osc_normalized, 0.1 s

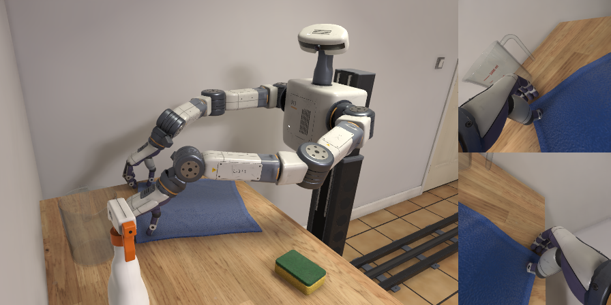R 744 9 15, -2 1 -100, 98 -21 -2, 29, tips 15 25 124, 21 69 125, 4 70 125, -12 71 122, -27 73 109. L 799 268 17, 8 -2 -100, -97 21 -8, 29, tips 14 -27 124, 21 -70 126, 4 -71 126, -12 -71 122, -27 -73 109. Camera 915 982 521, -41 -83 -38, -90 43 4

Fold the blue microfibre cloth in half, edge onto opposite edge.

[-0.002, 0.000, 0.007, 0.000, 0.000, 0.000, 0.41, 0.003, 0.036, 0.001, 0.000, -0.027, 0.005, 0.000, -0.031, 0.005, 0.000, -0.031, 0.000, 0.000, -0.031, 0.000, -0.015, 0.006, 0.005, 0.004, 0.046, 0.000, 0.45, -0.005, -0.054, -0.003, 0.000, 0.036, -0.001, 0.000, 0.039, 0.000, 0.000, 0.032, 0.000, 0.000, 0.031, 0.000]
